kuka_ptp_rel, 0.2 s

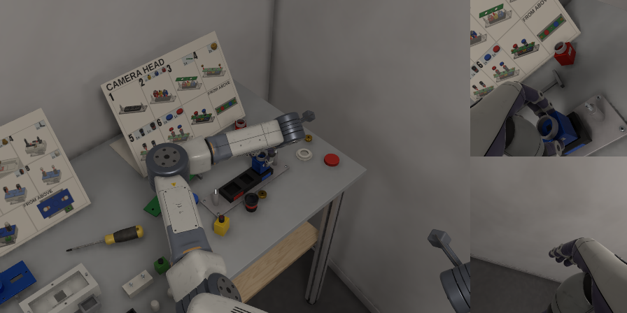R joints 117 13 -83 93 -100 96 -101, 519 42 274, 0 0 -100, 100 0 0, 96, tips 15 -12 123, 21 106 124, 4 106 125, -13 107 122, -28 104 102. L joints 43 96 -44 89 60 -102 106, 352 711 76, 0 -1 -100, 42 -91 1, 30, tips 16 -24 124, 24 -69 125, 7 -69 125, -10 -43 56, -22 -42 51. Torso joints 606. Base. Camera -17 -206 1097, 21 67 -72, 95 -30 0

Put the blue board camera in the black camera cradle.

R: PTP_REL {A1 -0.02, A2 -0.08, A3 -0.03, A4 -0.11, A5 -0.02, A6 -0.02, A7 -0.04}
L: PTP_REL {A1 0.00, A2 -0.15, A3 0.07, A4 -0.24, A5 -0.12, A6 0.00, A7 -0.17}
L: GRIP(15.3)
